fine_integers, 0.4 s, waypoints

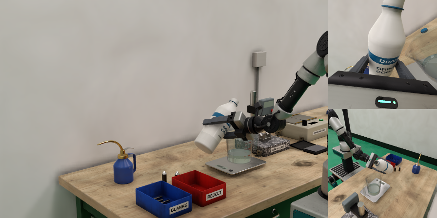R 654 -64 182, 94 26 -23, 0 -67 -74, 84. Camera -643 1166 689, 77 -59 -23, -61 -79 -2
65408,-6365,18248,-19615,6034,-13648,8380

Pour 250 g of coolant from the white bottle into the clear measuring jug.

65025,-6971,18665,-20320,4974,-14230,7355
